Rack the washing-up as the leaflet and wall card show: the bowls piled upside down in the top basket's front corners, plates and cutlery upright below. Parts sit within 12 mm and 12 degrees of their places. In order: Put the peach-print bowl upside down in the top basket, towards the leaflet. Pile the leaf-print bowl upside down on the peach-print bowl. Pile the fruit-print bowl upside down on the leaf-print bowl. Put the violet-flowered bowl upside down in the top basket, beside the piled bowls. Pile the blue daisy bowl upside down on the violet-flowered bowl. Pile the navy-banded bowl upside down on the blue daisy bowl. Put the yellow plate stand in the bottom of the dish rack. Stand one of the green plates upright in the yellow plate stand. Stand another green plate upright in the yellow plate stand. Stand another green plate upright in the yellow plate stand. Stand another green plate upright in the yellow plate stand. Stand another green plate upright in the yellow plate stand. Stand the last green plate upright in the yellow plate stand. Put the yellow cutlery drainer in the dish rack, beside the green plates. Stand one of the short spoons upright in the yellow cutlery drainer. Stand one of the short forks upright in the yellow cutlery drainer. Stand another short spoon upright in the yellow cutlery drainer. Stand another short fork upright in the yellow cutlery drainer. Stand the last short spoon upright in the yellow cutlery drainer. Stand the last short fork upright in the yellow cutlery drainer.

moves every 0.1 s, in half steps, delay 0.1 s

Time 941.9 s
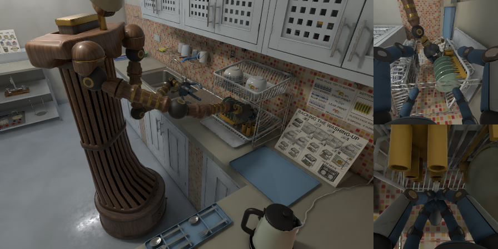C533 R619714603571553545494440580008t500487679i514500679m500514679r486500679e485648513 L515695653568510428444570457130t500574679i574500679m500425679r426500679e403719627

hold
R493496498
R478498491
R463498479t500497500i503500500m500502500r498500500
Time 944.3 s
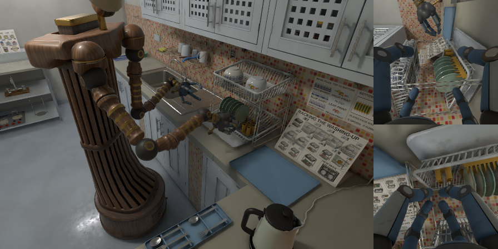C533 R574707557576553539517427566024t500478679i522500679m500522679r478500679e442678458 L515695653568510428444570457130t500574679i574500679m500425679r426500679e403719627

R459508404522528513500
R461510404522528513500
R459512404522528513500
R455510406522528513500e420534491
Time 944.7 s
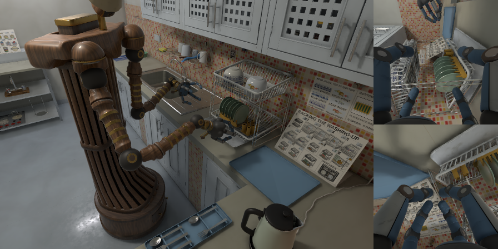C533 R565710536578554532536420548024t500478679i522500679m500522679r478500679e423688454 L515695653568510428444570457130t500574679i574500679m500425679r426500679e403719628

R453506406522528513500e423528492
R453502406522528513500e428524494
R456504408522530513500e436522500
R457506411520530514500
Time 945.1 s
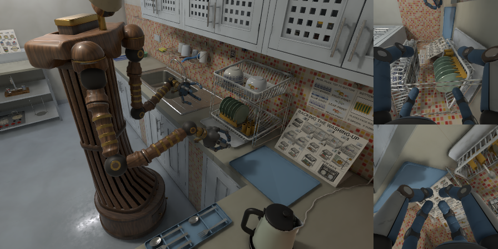C533 R555711515579557525552418524024t500478679i522500679m500522679r478500679e406694453 L515695653568510428444570457130t500574679i574500679m500425679r426500679e403719628

R455504410521528516500
R453500404521528516500
R449498401521528516500e450506497
R447498402519530517500e454502496
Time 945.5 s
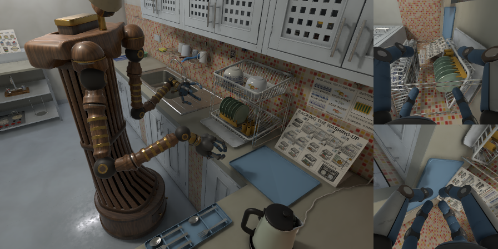C533 R545712494577562517563422498024t500478679i522500679m500522679r478500679e393698454 L515695653568510428444570457130t500574679i574500679m500425679r426500679e403719628

R448498404519530517500e460500495
R451496407521528516500e468498495
R453496406519528517500e474496492
R451496407519530517500e477494489
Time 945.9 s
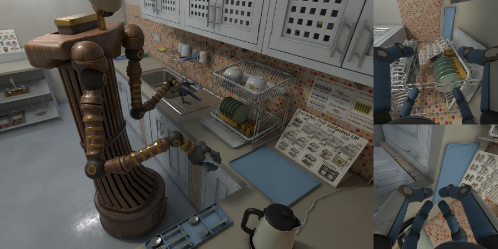C533 R534712472572568511568432472024t500478679i522500679m500522679r478500679e384698453 L515695653568510428444570457130t500574679i574500679m500425679r426500679e403719628

R451496407519530517500e480492486
R452496409519528517500e484488485
R453498411519528517500e486486484
R451498411519528517500e487486481
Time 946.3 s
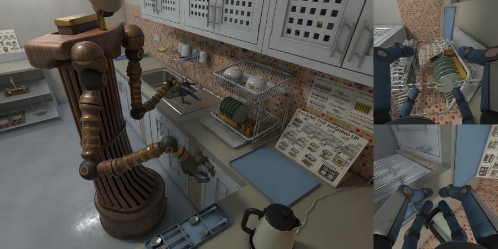C533 R523712451565575507567447448024t500478679i522500679m500522679r478500679e380696451 L515695652568510428444570457130t500574679i574500679m500425679r426500679e403719628

R449498412519530517500e488484479
R450498414519530517500e490482478
R455500418518528515500e494480479
R459502423518528515500e498480477
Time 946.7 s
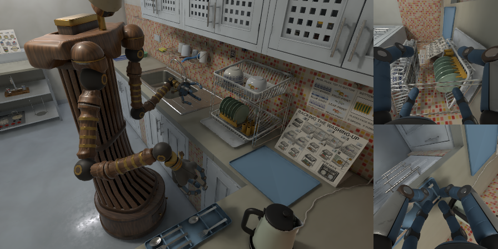C533 R512712432557582505558464427024t500478679i522500679m500522679r478500679e377693447 L515695652568510428444570457130t500574679i574500679m500425679r426500679e403719628

R461502429518530515500e501480478
R462504435518530515500e501482480
R464506441518530515500e504484482
R467508444518530515500e506484481
